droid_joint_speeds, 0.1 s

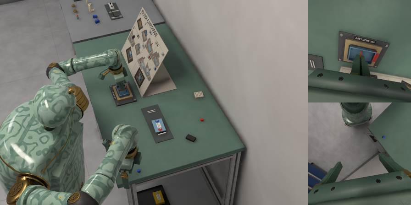R joints 132 21 -95 107 -95 106 -129, 410 -40 208, 0 0 -100, 0 100 0, 110. L joints 120 136 -96 125 121 -119 59, 194 575 50, 10 7 -99, -50 86 1, 3. Torso joints 245. Base. Camera 739 -895 1461, -18 69 -70, 98 21 -5

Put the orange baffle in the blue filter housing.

[0.00, 0.00, 0.00, 0.00, 0.00, 0.00, 0.00, 0.00, -0.06, -0.02, 0.00, -0.01, 0.04, 0.00, 0.02, 1.00, 0.000, 0.000, 0.000, 0.00]
